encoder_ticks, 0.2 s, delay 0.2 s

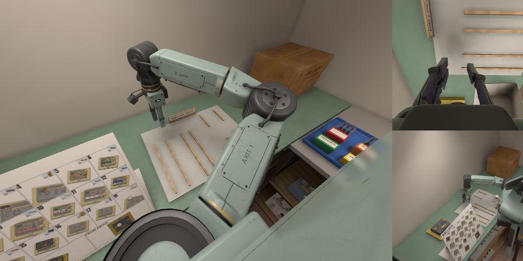R joints 71 104 -78 107 -73 97 -52, 670 -123 129, -1 1 -100, -100 -1 1, 42. Torso joints 607. Base. Head -30 48. Camera 224 -39 535, 58 -34 -74, -50 -87 0
2859,3229,1164,3263,1223,3155,1451,42,607,0,0,2048,1706,2593

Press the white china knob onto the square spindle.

2997,3202,1177,3274,1199,3172,1322,47,607,0,0,2048,1707,2593
